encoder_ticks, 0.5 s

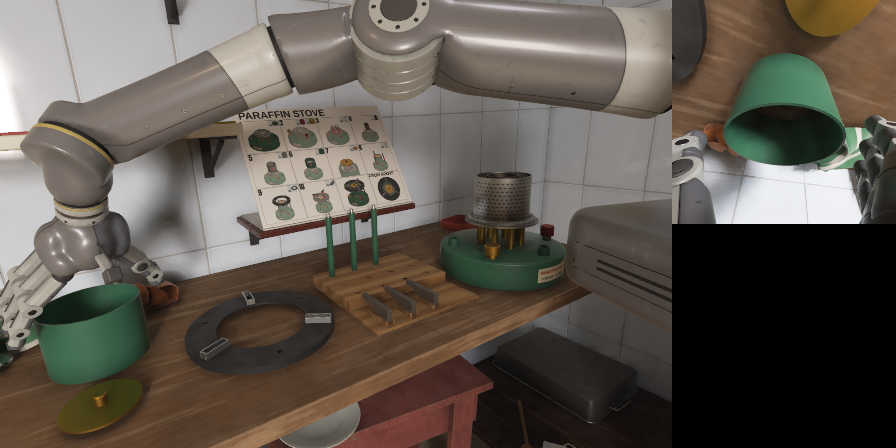R joints -64 71 28 42 -71 62 -48, 374 815 111, 39 31 -87, -62 79 0, 152, tips 0 -102 170, 30 100 172, 0 101 172, -30 101 172. Torso joints 805. Base. Camera -228 487 355, 96 -12 -25, -14 -99 -6
1315,2861,2371,2520,1236,2751,1499,152,0,-102,170,30,100,172,0,101,172,-30,101,172,805,0,0,2048

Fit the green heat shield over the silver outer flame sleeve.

1310,2888,2369,2484,1238,2751,1483,152,0,-102,170,30,101,173,0,101,172,-30,101,172,805,0,0,2048
